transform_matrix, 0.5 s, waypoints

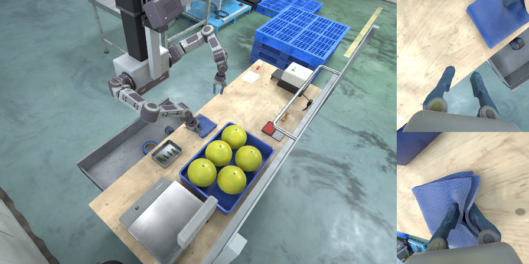R 425 40 921, 32 36 -88, -3 -92 -39, 8. L 384 282 1072, 11 -18 -98, -82 -57 0, 30. Base. Camera 928 -728 2069, -34 52 -79, 78 62 7
right matrix: 0.946 -0.026 0.322 0.425 -0.148 -0.921 0.361 0.040 0.287 -0.389 -0.875 0.921; gripper: 0.008
left matrix: 0.554 -0.825 0.114 0.384 -0.806 -0.566 -0.175 0.282 0.209 0.005 -0.978 1.072; gripper: 0.030
base: 0.000 0.000 0.000

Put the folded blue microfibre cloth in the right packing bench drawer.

right matrix: 0.966 -0.030 0.255 0.422 -0.095 -0.965 0.245 0.091 0.239 -0.261 -0.935 1.112; gripper: 0.004
left matrix: 0.554 -0.825 0.114 0.383 -0.806 -0.566 -0.175 0.282 0.209 0.005 -0.978 1.072
